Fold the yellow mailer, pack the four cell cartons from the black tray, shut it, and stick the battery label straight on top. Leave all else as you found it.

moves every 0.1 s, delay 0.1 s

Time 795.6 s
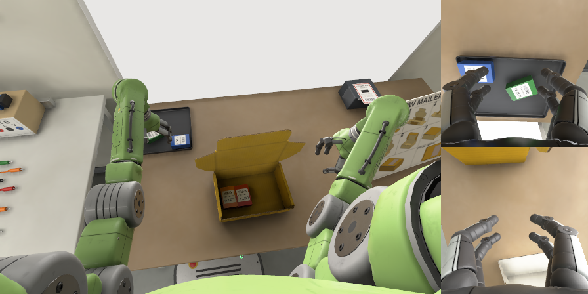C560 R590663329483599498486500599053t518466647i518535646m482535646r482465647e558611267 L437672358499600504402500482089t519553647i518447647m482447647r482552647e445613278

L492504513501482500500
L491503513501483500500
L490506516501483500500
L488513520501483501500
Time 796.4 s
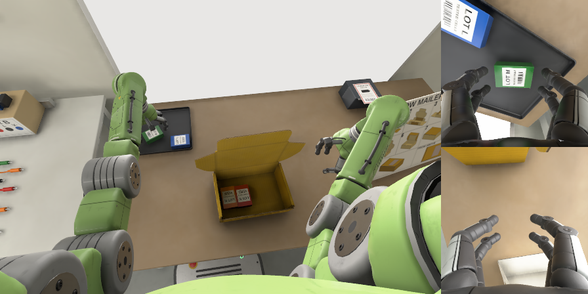C560 R590663329483599497486500599053t518466647i518535646m482535646r482465647e558611266 L429678370497600504417500444090t519553647i518447647m482447647r482553647e442608291

hold
hold
hold
L500500500
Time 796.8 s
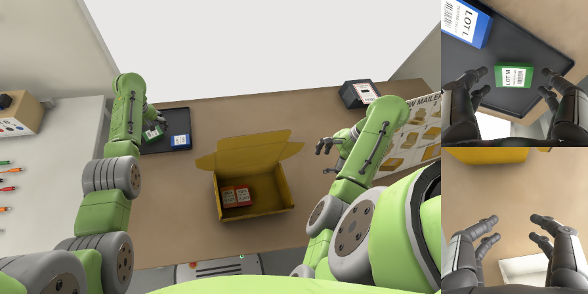C560 R590663329483599498486500599053t518466647i518535646m482535646r482465647e558611267 L429678370496600505417500445090t519553647i518447647m482447647r482553647e442609291

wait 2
L500499499
hold
L500501500
L499508501501501500500
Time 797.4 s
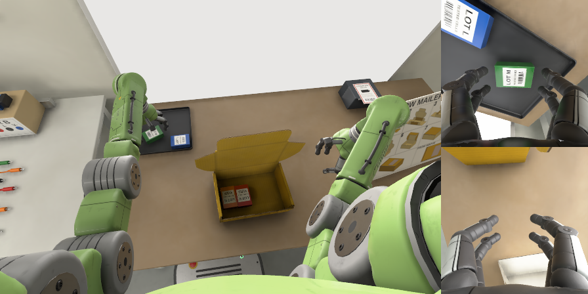C560 R590663329483599498486500599053t518466647i518535646m482535646r482465647e558611267 L430678370496600505417500445090t519553647i518447647m482447647r482553647e442609291

L498515501
L498515501
L498510501
L499505500
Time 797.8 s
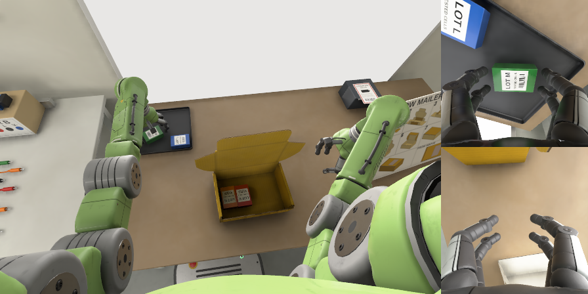C560 R590663329483599498486500599053t518466647i518535646m482535646r482465647e558611267 L429684371496600505416500445090t519553647i518447647m482447647r482553647e442610292

L500501499501500500500
hold
hold
hold
